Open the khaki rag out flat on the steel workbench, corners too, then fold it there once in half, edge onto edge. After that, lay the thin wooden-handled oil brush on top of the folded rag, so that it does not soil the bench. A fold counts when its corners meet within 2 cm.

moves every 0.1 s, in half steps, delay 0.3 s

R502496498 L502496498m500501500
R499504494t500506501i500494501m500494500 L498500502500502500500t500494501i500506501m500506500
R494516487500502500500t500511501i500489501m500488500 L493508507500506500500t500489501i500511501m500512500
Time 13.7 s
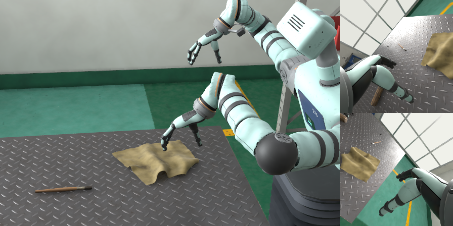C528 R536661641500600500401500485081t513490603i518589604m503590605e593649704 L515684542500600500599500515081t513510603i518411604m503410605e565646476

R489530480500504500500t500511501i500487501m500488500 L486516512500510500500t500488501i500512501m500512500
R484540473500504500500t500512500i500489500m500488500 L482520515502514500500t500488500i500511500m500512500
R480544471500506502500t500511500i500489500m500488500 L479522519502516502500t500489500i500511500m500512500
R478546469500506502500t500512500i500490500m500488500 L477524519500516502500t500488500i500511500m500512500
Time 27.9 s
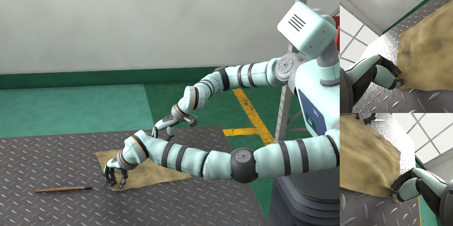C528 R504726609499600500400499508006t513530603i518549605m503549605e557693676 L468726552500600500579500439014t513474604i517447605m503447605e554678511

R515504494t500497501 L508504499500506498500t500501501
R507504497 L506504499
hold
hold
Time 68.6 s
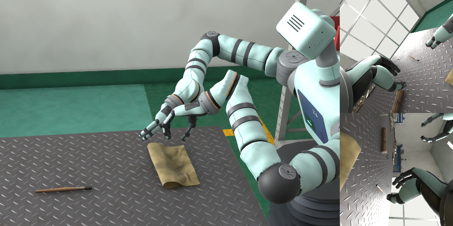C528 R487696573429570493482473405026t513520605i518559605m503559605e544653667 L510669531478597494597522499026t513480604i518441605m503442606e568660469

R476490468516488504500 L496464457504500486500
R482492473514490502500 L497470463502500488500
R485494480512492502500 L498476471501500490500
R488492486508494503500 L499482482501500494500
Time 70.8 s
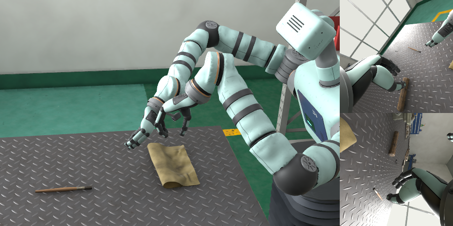C528 R479695563432573500491492401025t513520605i518558605m503558605e539639649 L508655512500600500600500498026t513480604i518441605m503442606e573650464

R539512538488526482500
R539512538488528482500
R539514536491528480500
R537512536491528480500
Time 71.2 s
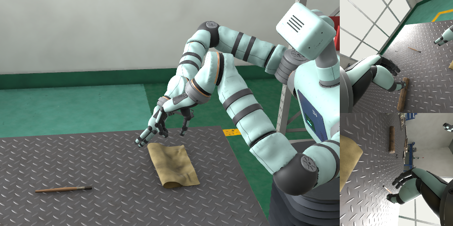C528 R487699571443582506470487405025t513520605i518558605m503558605e541642657 L508655512500600500600500498026t513480604i518441605m503442606e573650464

R537512538489528480500e511500522
R539512536489528480500e511496520
R537512536491526480500
R535514535491526480500
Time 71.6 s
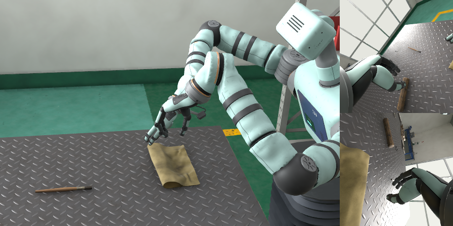C528 R496702579457590510449485416025t513520605i518558605m503558605e544642663 L508655512500600500600500498026t513480604i518441605m503442606e573650464

R534512533489528480500 L502496500
R530512531489528480500
R528512528491528480500
R528512526491528480500
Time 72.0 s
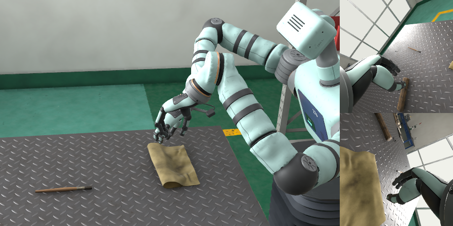C528 R504706587473596509430487430025t513520605i518558605m503558605e547642669 L508655512500600500600500498026t513480604i518441605m503442606e573650464

R525510526488528482500
R523510524490526482500
R521510523492524483500
R525516524494518487500
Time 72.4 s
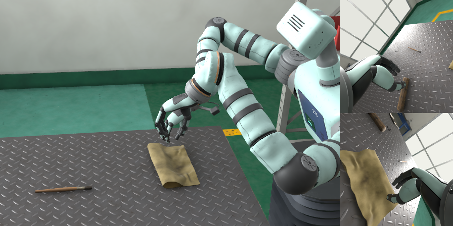C528 R510709592487599506417493445025t513520605i518558605m503558605e549643672 L508655512500600500600500498026t513480604i518441605m503442606e573650464

R528522528495512491500
R526528528
R523534524
R512538512
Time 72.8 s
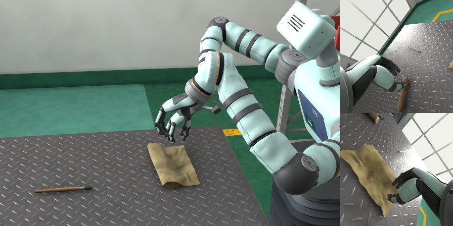C528 R516714599500600500408500460025t513520605i518558605m503558605e553644677 L508655512500600500600500498026t513480604i518441605m503442606e573650464

R499534504
R496526499
R500518498e491510493
R502508500e493502493
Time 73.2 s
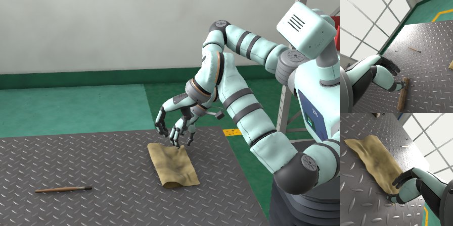C528 R518721602500600500408500461025t513520605i518558605m503558605e554648679 L508655512500600500600500498026t513480604i518441605m503442606e573650464

hold
hold
hold
hold
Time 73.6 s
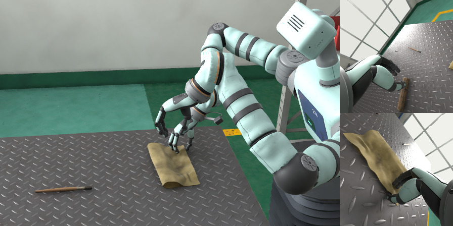C528 R518725602500600500408500461025t513520605i518558605m503558605e552650678 L508655512500600500600500498026t513480604i518441605m503442606e573650464

hold
R500498498
R500496498
hold
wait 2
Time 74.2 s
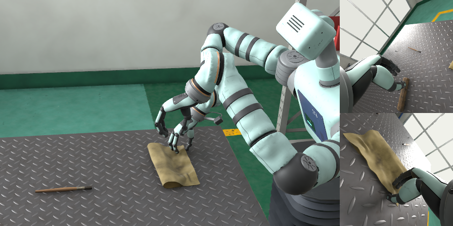C528 R518725602500600500408500461025t513520605i518558605m503558605e552650678 L508655512500600500600500498026t513480604i518441605m503442606e573650464

Rt500505500i500496500m500496500
hold
Rt500505500i500496500m500496500
Rt500505500i500496500m500495500
Rt500505500i500496500
Rt500505500i500495500m500495500
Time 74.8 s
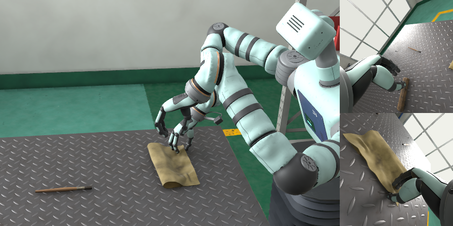C528 R518725602500600500408500461018t513524605i518555605m503555605e552650678 L508655512500600500600500498026t513480604i518441605m503442606e573650464

Rt500505500i500495500m500495500
Rt500505500i500495500m500495500
Rt500505500i500495500m500495500
Rt500505500i500495500m500495500
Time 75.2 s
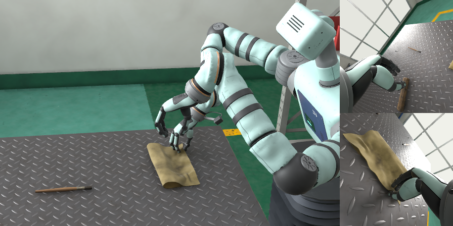C528 R518725602500600500408500461008t513529605i518550605m503549605e552650678 L508655512500600500600500498026t513480604i518441605m503442606e573650464

Rt500506500i500494500m500495500
Rt500507500i499493499m500495500
Rt500508499i499494498
Rt501511497i499492497m501496498
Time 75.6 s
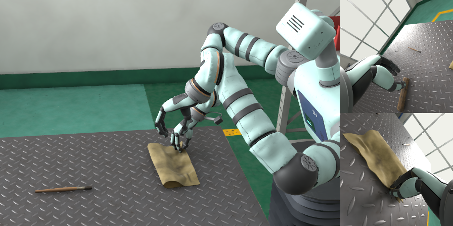C528 R518725602500600500408500461000t513533605i518546606m503544605e552650678 L508655512500600500600500498026t513480604i518441605m503442606e573650464

Rt502517495i499489496m501494497
Rt502520494i498487495
R500494500500500502500
R498486500497500506500m500493497
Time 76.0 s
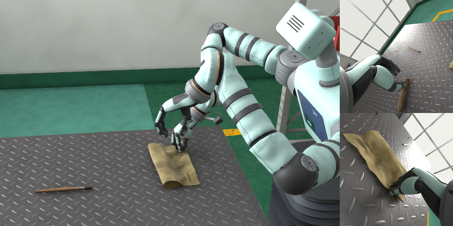C528 R518725601500600500408500461000t512534606i519544606m503542606e552650678 L508655512500600500600500498026t513480604i518441605m503442606e573650464

R496476499496498514500
R492466499495496519500
R488466498494496525500i499487495
R488476498492498529500
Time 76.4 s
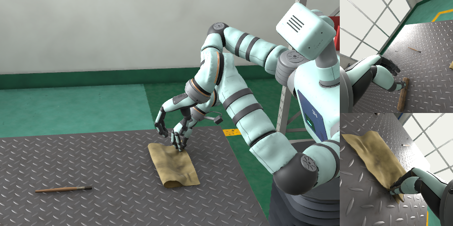C528 R517723601497600499408497460000t512534606i517543606m503541606e553649679 L508655512500600500600500498026t513480604i518441605m503442606e573650464

R490486499491498531500
R492492499491500533500
R492496497491500533500
R494500497491500531500
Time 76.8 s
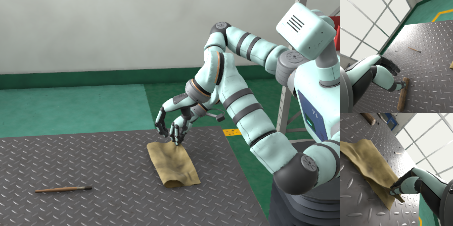C528 R513717601477597493412477459000t512534606i517543606m502541606e555652682 L508655512500600500600500498026t513480604i518441605m503442606e573650464

R496504499491500531500e498538500
R498508500491500533500
R504510501491500531500
R508514501492500527500
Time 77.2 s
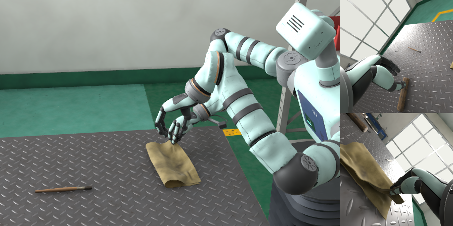C528 R511717600457590488419456461000t512534606i517543606m502540606e556658683 L508655512500600500600500498026t513480604i518441605m503442606e573650464

R508512501493500523500
R508508501495500518500e497526493
R506504501499500510500
R504502499499500504500
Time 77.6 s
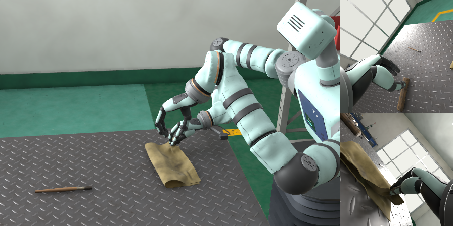C528 R511719600438577483431437464000t512534606i517543606m502540606e556667684 L508655512500600500600500498026t513480604i518441605m503442606e573650464

hold
hold
hold
hold
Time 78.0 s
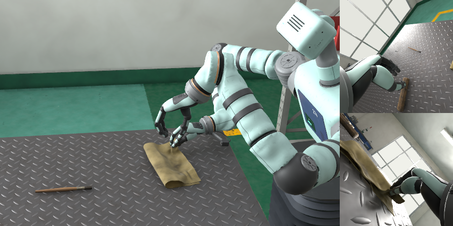C528 R511721600432571481437430466000t512534606i517543606m502540606e556671683 L508655512500600500600500498026t513480604i518441605m503442606e573650464

R505496495500506500500
R507496491500512500500
R507496491500514500500
R507496493500512502500
R505496495
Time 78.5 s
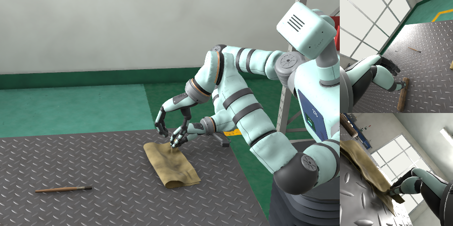C528 R512721600431571483436430468000t512534606i517543606m502540606e555672682 L508655512500600500600500498026t513480604i518441605m503442606e573650464

R502496498500502500500
hold
hold
hold
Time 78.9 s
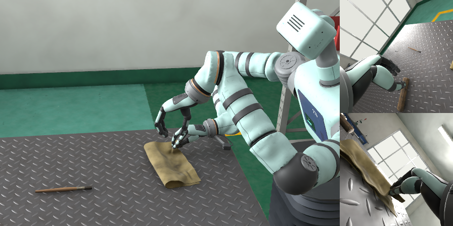C528 R513720599430571488434430472000t512534606i517543606m502540606e554677679 L508655512500600500600500498026t513480604i518441605m503442606e573650464

Rt502512496i500495498m501500498
Rt501498499i501507501m500511501
Rt501487499i501514501m500516500
Rt502486498i500517499m501514499
Ri500510498m501510499
Rt500495499i500506498
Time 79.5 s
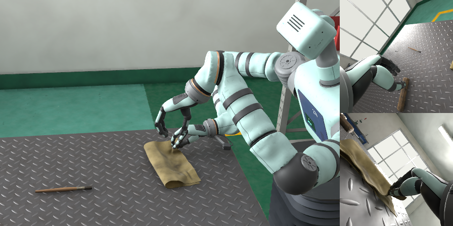C528 R513720599430571488434430472000t511532606i518544606m503546606e554677679 L508655512500600500600500498026t513480604i518441605m503442606e573650464

Ri500502500m500502500
R502496498
R508486499
R514472502
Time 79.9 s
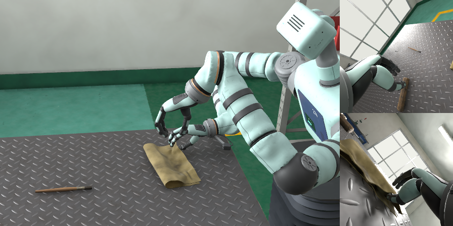C528 R513720599430571488434430472026t513520604i518558605m504559605e554677679 L508655512500600500600500498026t513480604i518441605m503442606e573650464

R512462502502498500500
R506454501506496501500e497464506
R496454499512490502500e497448506
R486456496520482503500
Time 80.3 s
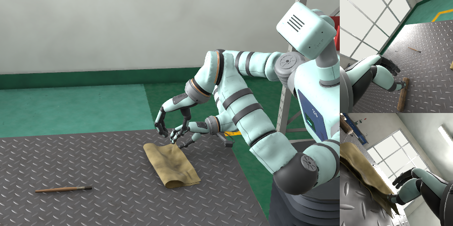C528 R514717599430571488434430472026t513520604i518559605m503558605e554676680 L508655512500600500600500498026t513480604i518441605m503442606e573650464

R474452486524478503500
R465452477526478504500
R460462468526478504500
R461472462526478504500
